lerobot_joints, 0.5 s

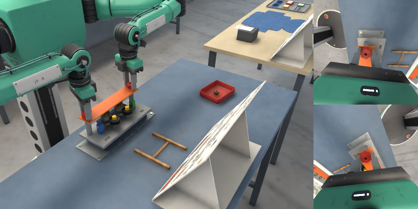R joints 88 44 -86 125 90 -93 10, 457 -150 143, 1 0 -100, -95 32 0, 32. L joints 94 34 -92 121 92 -88 -11, 454 85 142, 0 -1 -100, 99 -14 0, 31. Torso joints 632. Base. Camera 1102 -624 713, -48 66 -57, 81 59 -1
{"right_j1.pos": 88.3, "right_j2.pos": 43.6, "right_j3.pos": -86.1, "right_j4.pos": 124.6, "right_j5.pos": 90.0, "right_j6.pos": -92.8, "right_j7.pos": 9.8, "right_grip.pos": 29, "left_j1.pos": 93.6, "left_j2.pos": 33.7, "left_j3.pos": -92.3, "left_j4.pos": 121.1, "left_j5.pos": 92.4, "left_j6.pos": -87.7, "left_j7.pos": -10.8, "left_grip.pos": 28, "t1.pos": 631.9, "forward.pos": 0.0, "left.pos": 0.0, "turn_left.pos": 0.0}

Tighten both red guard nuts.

{"right_j1.pos": 86.7, "right_j2.pos": 43.9, "right_j3.pos": -85.6, "right_j4.pos": 124.9, "right_j5.pos": 88.5, "right_j6.pos": -92.9, "right_j7.pos": 74.0, "right_grip.pos": 18, "left_j1.pos": 92.2, "left_j2.pos": 33.7, "left_j3.pos": -91.8, "left_j4.pos": 121.4, "left_j5.pos": 90.6, "left_j6.pos": -88.4, "left_j7.pos": -74.7, "left_grip.pos": 18, "t1.pos": 638.6, "forward.pos": -0.2, "left.pos": 0.1, "turn_left.pos": 0.0}
